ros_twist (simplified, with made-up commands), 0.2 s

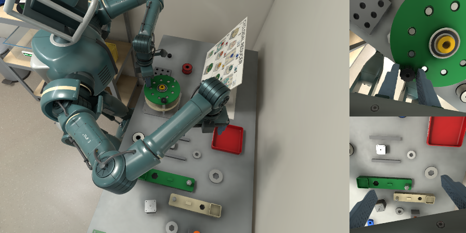R 464 -322 263, -1 0 -100, 100 -2 -1, 110. L 283 12 130, 1 0 -100, 17 -99 0, 30. Base. Camera 330 -622 883, 7 50 -86, 100 -8 3

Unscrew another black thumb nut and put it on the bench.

right_twist: {linear: {x: 0.000, y: 0.000, z: 0.000}, angular: {x: 0.00, y: 0.00, z: 0.00}}
right_gripper: {position: 0.110}
left_twist: {linear: {x: -0.002, y: 0.000, z: -0.003}, angular: {x: 0.05, y: 0.00, z: -2.06}}
left_gripper: {position: 0.030}
cmd_vel: {linear: {x: 0.000, y: 0.000}, angular: {z: 0.00}}
